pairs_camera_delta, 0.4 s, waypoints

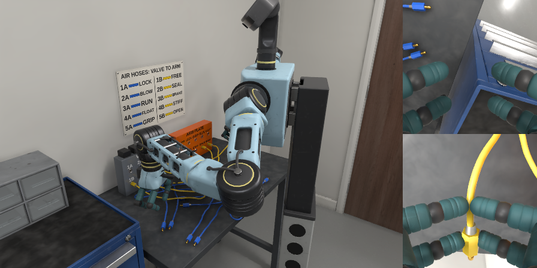R 175 48 1576, 2 93 37, -84 -19 51, 0, tips 19 -8 108, 19 8 108, -19 13 107, -19 -12 106. L -137 218 859, 2 93 37, -34 35 -87, 34, tips 19 25 110, 19 -25 109, -19 -25 109, -19 25 110. Base. Camera 1549, -2 -93 -37

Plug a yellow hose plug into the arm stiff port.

R: position x=-23 y=-17 z=-32 rotation rx=-0.7 ry=-31.2 rz=-12.5 thumb thumb_x=+0 thumb_y=+11 thumb_z=-9 index index_x=+0 index_y=-15 index_z=-13 middle middle_x=+0 middle_y=-15 middle_z=-13 ring ring_x=+0 ring_y=+14 ring_z=-10 | L: position x=+0 y=+0 z=+0 grip=+1 thumb thumb_x=+0 thumb_y=+0 thumb_z=+0 index index_x=+0 index_y=+0 index_z=+0 middle middle_x=+0 middle_y=-1 middle_z=+0 ring ring_x=+0 ring_y=+1 ring_z=+0 | base forward=+0 left=+0 turn_left=+0.0
